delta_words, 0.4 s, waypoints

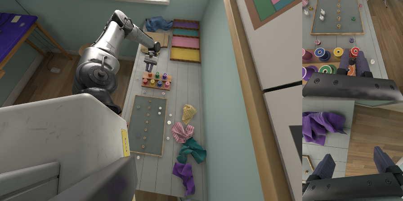R 194 666 -345, 0 100 0, 20 0 -98, 94. L -20 669 519, -25 55 -80, -94 5 33, 18. Head 79 69. Camera 815, 0 93 36, 100 0 0

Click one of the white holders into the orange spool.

R right 0 L right 11 down 8 away 17 tipnear 2 ccw 6 tipleft 3 close 8
